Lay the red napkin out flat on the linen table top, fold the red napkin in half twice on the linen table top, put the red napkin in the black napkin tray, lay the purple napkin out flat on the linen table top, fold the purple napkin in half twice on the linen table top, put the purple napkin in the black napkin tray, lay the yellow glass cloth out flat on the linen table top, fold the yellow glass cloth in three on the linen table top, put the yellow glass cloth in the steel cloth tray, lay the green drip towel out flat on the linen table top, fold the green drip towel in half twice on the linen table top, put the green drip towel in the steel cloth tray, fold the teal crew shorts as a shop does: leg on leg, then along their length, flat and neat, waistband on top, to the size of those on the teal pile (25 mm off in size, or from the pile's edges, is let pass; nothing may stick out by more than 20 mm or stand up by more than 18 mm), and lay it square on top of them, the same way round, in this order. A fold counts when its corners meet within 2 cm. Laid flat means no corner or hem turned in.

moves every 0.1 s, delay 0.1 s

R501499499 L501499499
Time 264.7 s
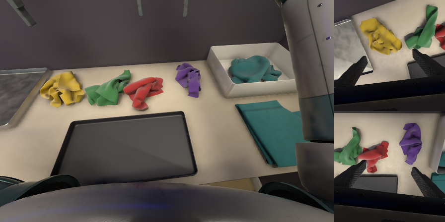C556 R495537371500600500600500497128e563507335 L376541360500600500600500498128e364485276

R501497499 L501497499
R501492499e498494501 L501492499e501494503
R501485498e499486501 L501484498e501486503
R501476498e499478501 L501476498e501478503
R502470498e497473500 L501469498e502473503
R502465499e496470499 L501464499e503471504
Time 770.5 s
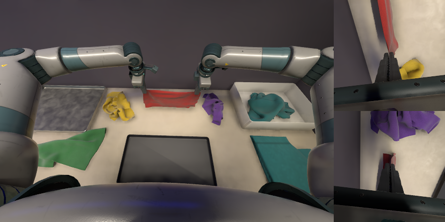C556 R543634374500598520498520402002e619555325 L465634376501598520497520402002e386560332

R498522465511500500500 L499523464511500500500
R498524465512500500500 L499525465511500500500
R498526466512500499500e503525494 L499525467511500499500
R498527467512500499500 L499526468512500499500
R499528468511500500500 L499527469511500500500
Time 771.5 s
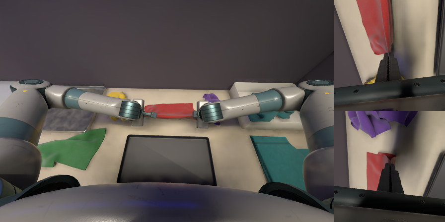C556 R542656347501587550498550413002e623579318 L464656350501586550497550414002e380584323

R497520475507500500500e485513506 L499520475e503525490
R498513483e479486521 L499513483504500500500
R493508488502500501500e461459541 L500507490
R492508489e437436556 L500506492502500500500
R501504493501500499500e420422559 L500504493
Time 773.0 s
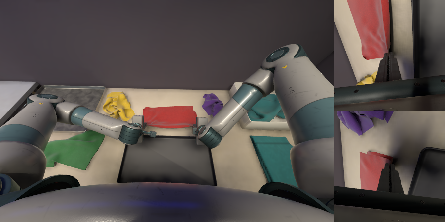C556 R542665337502582558498558418002e595560337 L464665339502582558498558418002e382595318

R500457514489500501500e549469480 L502457515489500501500
R500453519487500501500e551469475 L502453520487500501500e498467513
R500452524486499501500e546471475 L501452523486500501500e495448516
R500453528486499501500 L501453527486500500500
R500454531486500501500 L501454531486500500500
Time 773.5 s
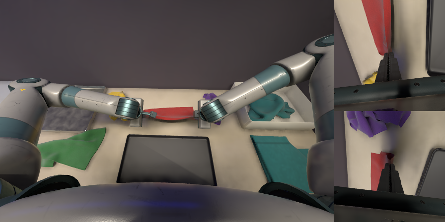C556 R542647344502590543498543410002e612549330 L464648347501590544497544410002e380581324

R500459534486500501500 L501459534485500500500
R499462538486500501500 L501462538485500500500
R500467542486500501500 L502467542485500500500
R501471546486500501500 L503472545486500500500
R502476548486500501500 L502477548486500500500
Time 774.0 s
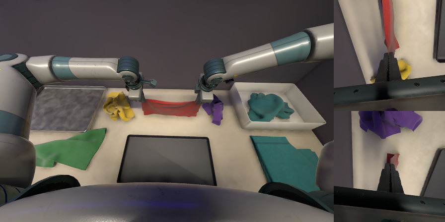C556 R542632360501597524497524403002e616533325 L465633362500597523497523403002e381562329

R502480550486500501500 L502481550487500500500
R501486551488500501500 L502486552488500500500
R501491552489500501500 L502490553489500500500
R501496553492500501500 L502495554492500500500
R502500553494500500500 L501499553495500500500
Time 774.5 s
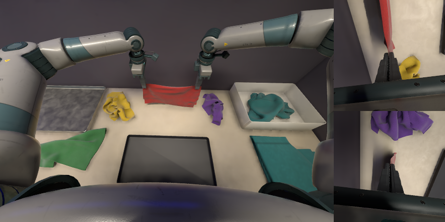C556 R542626381500600505497505400002e609531329 L466627384500600504497504400002e391557335

R502502546497500500500 L501502545498500501500
R501503536 L501503535499500501500
R501502521 L501502521e522499508
hold
hold
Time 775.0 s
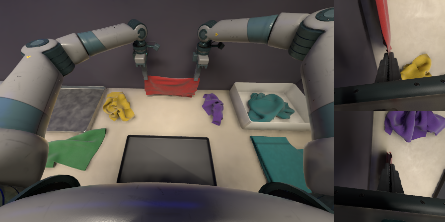C556 R543627397500600500497500400002e598537334 L466628399500600499497499400002e404557340

R500499499500500500500
hold
hold
hold
hold
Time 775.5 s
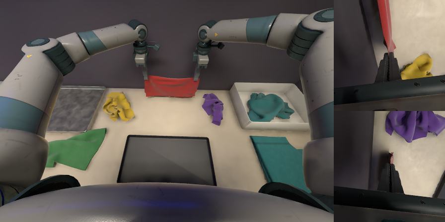C556 R543627398500600500497500400002e598538335 L466628400500600500497500400002e405557340

hold
hold
hold
hold
hold
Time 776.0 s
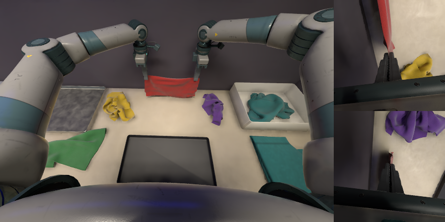C556 R543627398500600500497500400002e598538335 L466628400500600500497500400002e405557340

hold
hold
hold
hold
hold
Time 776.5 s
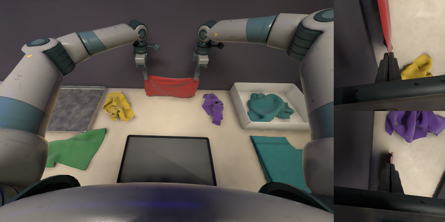C556 R543627398500600500497500400002e598538335 L466628400500600500497500400002e405557340

hold
hold
hold
hold
hold
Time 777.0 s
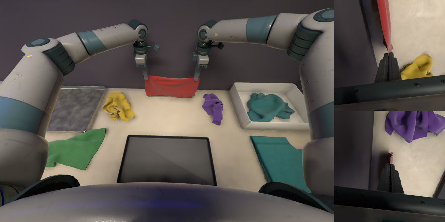C556 R543627398500600500497500400002e598538335 L466628400500600500497500400002e405557340

R500502492501500500500 L499502492502500500500
R500506484504500500500 L498505484504500500500
R500510473507500499500e518494491 L498510472507500500500
R500512465509500499500 L498512463509500499500
R499512458510500500500 L499513457510500499500
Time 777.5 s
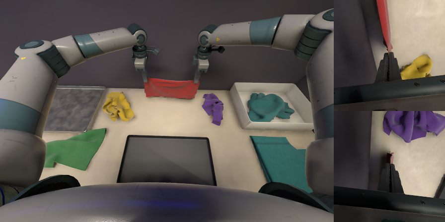C556 R543630392500600506497506400002e601536333 L466630394500600506497506400002e400557338

R498512455510500500500 L498512455510500499500
R498512455511500501500 L499512455510500499500e474508486
R499512455511500500500 L499512455510500499500
R499514455511500500500 L499513455511500499500
R499515455511500500500 L499515455511500499500
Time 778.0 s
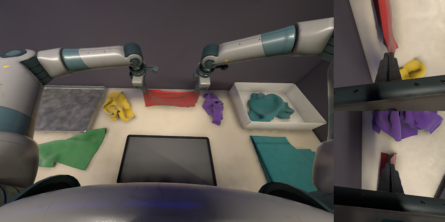C556 R543635375501598522497522402002e612533328 L465635377501598521497521402002e387561332

R498518457512500500500e508513497 L499518457512500500500
R498521459512500500500 L499521459512500500500
R498524461512500499500 L499524461512500500500
R498525463512500500500 L499525463512500499500
R498528464512500500500 L498527464511500499500
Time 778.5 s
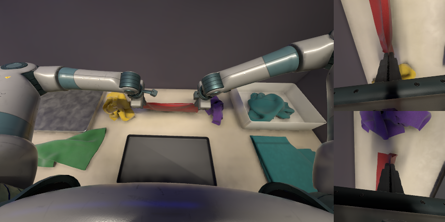C556 R542643358502593538497538407002e616539327 L465643360501592538497538408002e381569327

R499530465511500500500 L499530466511500499500e500533490
R499532466511500500500e499559499 L499532467510500500500
R499532468510500500500e499563496 L500534468510500500500
R499532467508500500500 L500533467508500500500
R499530466506500500500 L500531465506500500500
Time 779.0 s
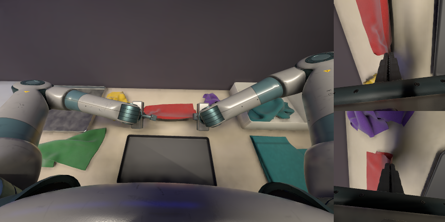C556 R542656345501586551497551414002e615560327 L464657347501586551498551414002e381583323

R499524469504500500500 L499525468504500500500
R499519474503500500500 L499519473
R499511483 L499511483
L500505491501500500500
hold
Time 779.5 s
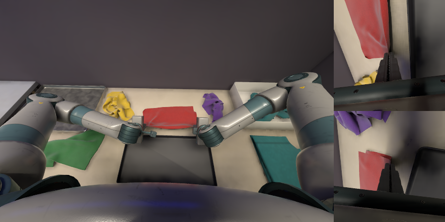C556 R542665335501583556497556417002e613576326 L464665337501583555498555417002e382595319

hold
L500500499
hold
R500499499500500500522 L500500499500500500522
L500499499
hold
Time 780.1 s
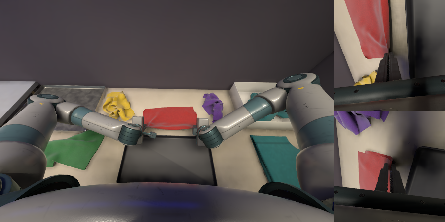C556 R541665334501583556497556417022e613577326 L464665336501583556498556417002e382596318

hold
hold
hold
hold
hold
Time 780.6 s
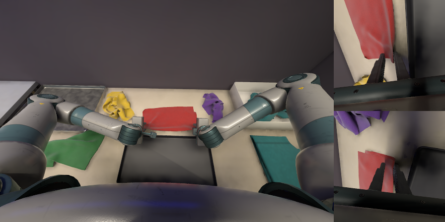C556 R541665334501583556497556417024e613577326 L464665336501583556498556417024e382596318

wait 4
R500497496497500500500 L500497496496500500500
R500493491493500500500 L500493491492500500500
R500486487487500500500e506471503 L499485487487500500500
R500479484482500500500 L499478485482500501500
R500472486479500501500 L499472486479500501500
R500468489478500501500 L500468489478500501500
